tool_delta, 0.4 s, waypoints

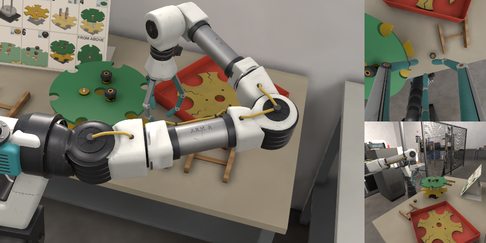R -4 949 1041, -1 100 1, 47 1 -88, 44, tips 0 -29 200, 24 14 199, -24 15 200. Base. Camera 1140, 5 68 73, 100 -7 0

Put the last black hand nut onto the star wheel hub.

R512542637498499443501t500500500i500500500m500500500 B500500500
